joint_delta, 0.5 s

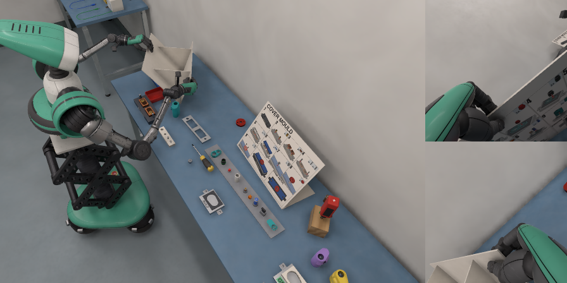R joints 39 22 -34 96 23 -43 108, 648 -14 183, 41 88 -25, 84 -47 -27, 0, tips 16 40 124, 22 53 126, 4 52 125, -12 50 120, -28 48 109. L joints 7 48 11 113 89 -39 -33, 546 278 229, 58 -39 -72, -60 39 -69, 0, tips 15 -40 124, 18 -52 124, 6 -51 126, -13 -51 121, -28 -50 109. Torso joints 254. Base. Camera 63 -1198 1237, 34 54 -77, 85 -52 1

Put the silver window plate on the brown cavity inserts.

R568537468415689555373500t503527487i497481490m501493496r500498499l500499500 L485492466588271540720500t504468485i502514494m499510495r500502499l501502499
